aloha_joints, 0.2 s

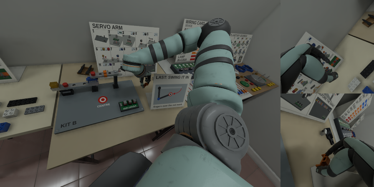R joints 120 87 -121 125 -142 124 -84, 398 -398 864, -25 -6 -97, 7 -100 5, 19, tips 13 16 105, 12 60 105, 5 37 53. L joints 101 57 -55 69 111 -87 32, 687 190 1056, 3 0 -100, -88 48 -3, 18, tips 13 -18 104, 13 -61 105, 5 -37 62. Torso joints 153. Base. Head -44 41. Camera 181 -59 1258, 36 -52 -77, -67 -72 17
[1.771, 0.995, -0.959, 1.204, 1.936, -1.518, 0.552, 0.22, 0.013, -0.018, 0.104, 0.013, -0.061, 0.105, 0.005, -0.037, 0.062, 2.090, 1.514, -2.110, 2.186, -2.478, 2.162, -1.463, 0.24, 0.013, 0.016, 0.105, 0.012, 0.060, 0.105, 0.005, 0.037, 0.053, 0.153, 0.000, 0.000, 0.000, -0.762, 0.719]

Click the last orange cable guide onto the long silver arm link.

[1.771, 0.996, -0.959, 1.205, 1.936, -1.517, 0.553, 0.22, 0.013, -0.019, 0.104, 0.013, -0.060, 0.105, 0.005, -0.037, 0.061, 2.163, 1.386, -2.061, 2.227, -2.445, 2.223, -1.487, 0.05, 0.013, 0.028, 0.102, 0.014, 0.049, 0.102, 0.005, 0.037, 0.054, 0.153, 0.000, 0.000, 0.000, -0.761, 0.719]
